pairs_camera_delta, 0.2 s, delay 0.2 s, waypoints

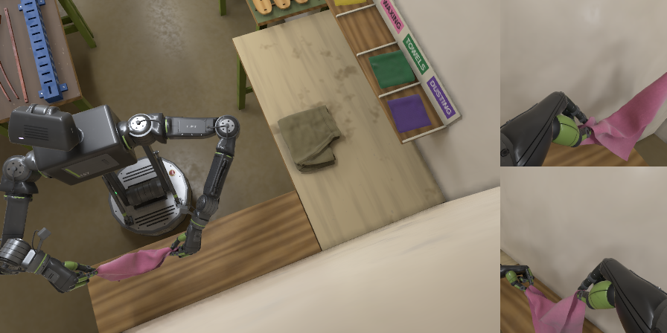R -495 332 1066, 48 16 86, 58 68 -45, 0, tips 14 43 124, 17 52 126, 6 45 63, -10 43 56, -22 42 51. L -288 317 1262, -78 46 42, -28 -86 42, 0, tips 14 -37 125, 17 -53 126, 6 -44 66, -10 -41 58, -22 -41 53. Base. Camera 1624, 4 -28 -96

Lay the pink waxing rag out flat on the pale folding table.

R: position x=+0 y=+0 z=+0 thumb thumb_x=+2 thumb_y=+11 thumb_z=-4 index index_x=+2 index_y=-11 index_z=-4 middle middle_x=+0 middle_y=+0 middle_z=+0 ring ring_x=+0 ring_y=-1 ring_z=+1 little little_x=+0 little_y=+0 little_z=+0 | L: position x=+0 y=+0 z=+0 rotation rx=+0.0 ry=+0.2 rz=+0.0 grip=+18 thumb thumb_x=+1 thumb_y=+13 thumb_z=-1 index index_x=-2 index_y=-17 index_z=+0 middle middle_x=+0 middle_y=+0 middle_z=+5 ring ring_x=+0 ring_y=+1 ring_z=+6 little little_x=+0 little_y=+1 little_z=+5 | base forward=+0 left=+0 turn_left=+0.0
